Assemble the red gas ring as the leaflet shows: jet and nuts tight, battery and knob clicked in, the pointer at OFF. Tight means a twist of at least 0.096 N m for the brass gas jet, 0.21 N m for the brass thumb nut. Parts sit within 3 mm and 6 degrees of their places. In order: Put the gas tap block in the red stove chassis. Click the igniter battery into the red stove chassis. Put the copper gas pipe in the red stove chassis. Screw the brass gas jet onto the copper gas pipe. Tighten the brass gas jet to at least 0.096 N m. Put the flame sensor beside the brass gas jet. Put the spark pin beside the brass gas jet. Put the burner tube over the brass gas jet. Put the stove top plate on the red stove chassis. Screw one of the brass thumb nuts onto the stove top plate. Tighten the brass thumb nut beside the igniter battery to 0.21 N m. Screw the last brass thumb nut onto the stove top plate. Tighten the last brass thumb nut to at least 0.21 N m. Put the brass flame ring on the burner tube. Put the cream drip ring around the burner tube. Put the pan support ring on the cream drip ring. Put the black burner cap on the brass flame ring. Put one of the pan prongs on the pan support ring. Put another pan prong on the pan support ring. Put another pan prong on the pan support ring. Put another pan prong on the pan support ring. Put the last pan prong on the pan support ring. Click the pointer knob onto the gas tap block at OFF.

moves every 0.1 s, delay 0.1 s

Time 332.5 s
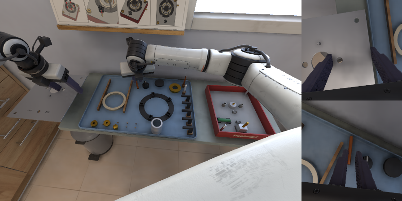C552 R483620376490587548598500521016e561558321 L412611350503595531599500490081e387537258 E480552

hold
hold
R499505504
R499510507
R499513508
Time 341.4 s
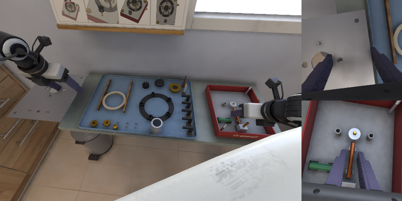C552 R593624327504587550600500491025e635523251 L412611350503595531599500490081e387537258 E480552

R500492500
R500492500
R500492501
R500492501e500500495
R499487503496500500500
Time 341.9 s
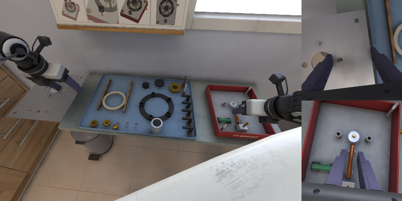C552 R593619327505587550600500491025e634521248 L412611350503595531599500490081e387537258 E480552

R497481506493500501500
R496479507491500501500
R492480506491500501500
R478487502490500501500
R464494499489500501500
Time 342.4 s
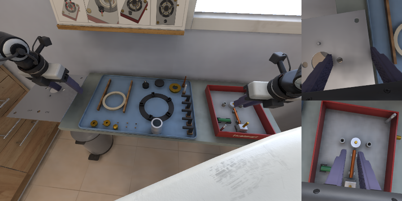C552 R590610330503593537600500491025e634521251 L412611350503595531599500490081e387537258 E480552

R458497497489500501500
R458498496490500501500
R458498496490500501500
R457498497490500501500
R455499495493500500500
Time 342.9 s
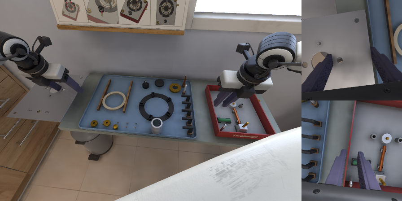C552 R564608328501599516600500491025e628538280 L412611350503595531599500490081e387537258 E480552

R453501493496500500500
R451501493498500501500e469521541
R451501493498500501500
R451501492498500500500
R451502492498500500500
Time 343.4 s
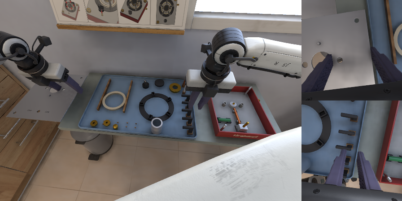C552 R538608325501599510600500491025e610550303 L412611350503595531599500490081e387537258 E480552

R451502492498500501500
R451502492498500501500
R451502493498500501500
R451502493498500501500e452505520
R451501493498500501500e453494518
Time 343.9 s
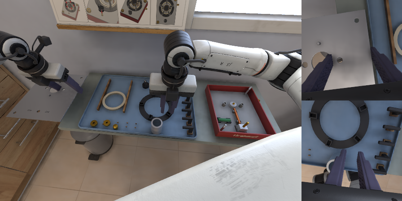C552 R511609321501600506600500490025e584556317 L412611350503595531599500490081e387536258 E480552

R451500493498500501500
R451500493498500501500
R452501492498499501500
R452500493498499501500
R454502493498500501500
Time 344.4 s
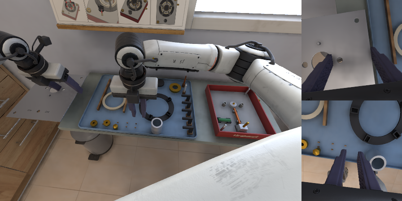C552 R484610317501600501600499491025e557555322 L412611350503595531599500490081e387536258 E480552

R464507494
R475512496
R481514496
R481514496
R481514496
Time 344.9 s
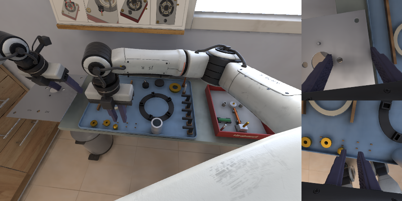C552 R470615315501600500600499491025e545556320 L412611350503595531599500490081e387536258 E480552

R482513496
R489508498
hold
R500500500
hold
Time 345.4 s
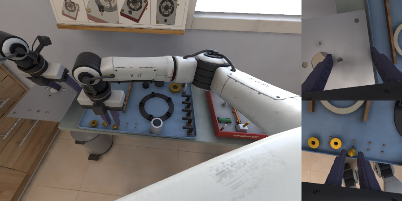C552 R464619313500600500600500491025e538558318 L412611350503595531599500490081e387536258 E480552

hold
R500504499
R500508499500499500500
R501510499
R501510499500499500500
R501508500
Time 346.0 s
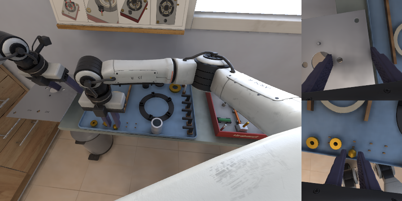C552 R464623313500600500600500492025e539560318 L412611350503595531599500490081e387537258 E480552

R500506501
R500505500
R500505499
hold
hold
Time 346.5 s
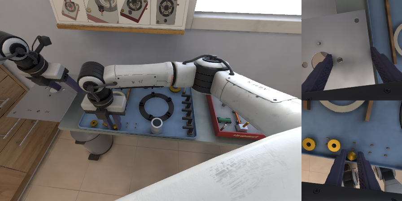C552 R464626313500600500600500492025e539561318 L412611350503595531599500490081e387537258 E480552

hold
hold
R501500500
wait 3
R500499500500500500475
hold
hold
R500500500
hold
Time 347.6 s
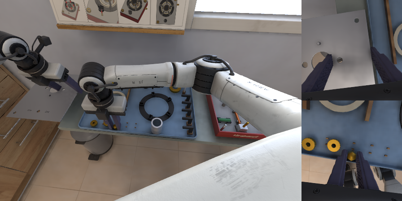C552 R464626313500600500600500492020e539561318 L412611350503595531599500490081e387537258 E480552

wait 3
R500497500
R500493500
R500491500
R500492501
R500492501
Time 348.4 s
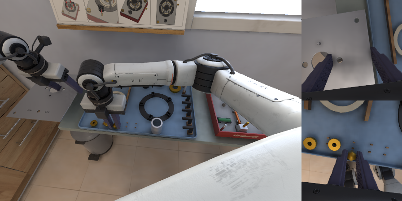C552 R464624313500600500600500492019e539560318 L412611350503595531599500490081e387537258 E480552

R501491501
R506485504
R510479508
R511476509
R514476510
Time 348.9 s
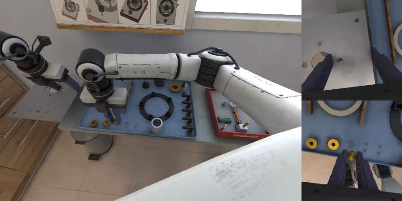C552 R467615316500600500600500492019e542555320 L412611350503595531599500490081e387537258 E480552

R525484510500499500500
R537491510
R543496509499498499500
R543497509499498499500
R542497509
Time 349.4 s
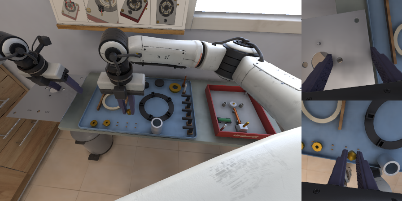C552 R482609321500600500600500494019e556553322 L412611350503595531599500490081e387537258 E480552

R543497509500499500500
R543496510500498499500
R543496510500498499500
R542495510
R542496509500499499500
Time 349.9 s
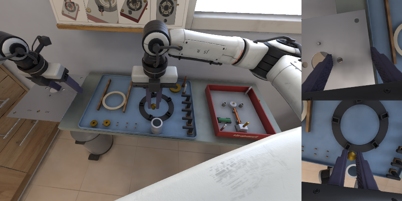C552 R508607326500600501600500497019e584551318 L412611350503595531599500490081e387537258 E480552

R542496509499498499500
R543497509
R544499508500498500500
R545500507500497500500
R545500507500497499500
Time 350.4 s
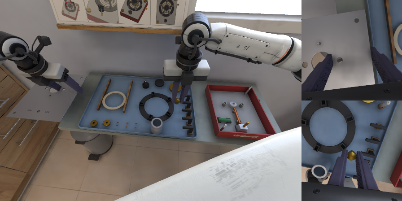C552 R529606331500600500600500500019e601548311 L412611350503595531599500490081e387537258 E480552

R545500507500498499500
R545500506500498500500
R545500506500497500500
R545500505500497499500
R545500505500498499500
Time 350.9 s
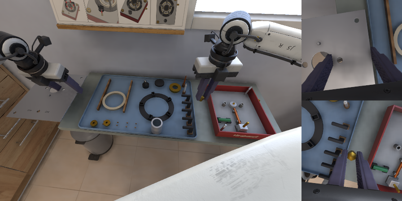C552 R554606334500600500600500506019e618543296 L412611350503595531599500490081e387537258 E480552

R546501505500498500500
R546501506500497500500
R545501506501497499500
R543501506501498499500
R535505504
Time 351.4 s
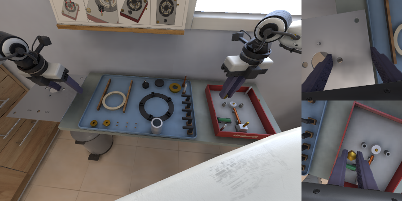C552 R578606337500600500599500511019e628537281 L412611350503595531599500490081e387537258 E480552

R525510503
R520512503
R519512503
R512512501
R504512500500500500500
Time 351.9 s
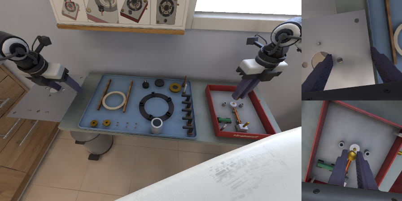C552 R593611339500600500599500512019e631535275 L412611350503595531599500490081e387537258 E480552

R501512500
R500512500
R500507500
R500502500
hold
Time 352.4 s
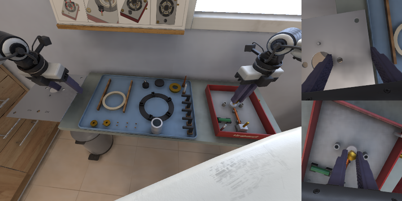C552 R594617339500600500599500512019e630535275 L412611350503595531599500490081e387536258 E480552

hold
R500500500
R499501500
R499502500
hold
R500501500
R500502500
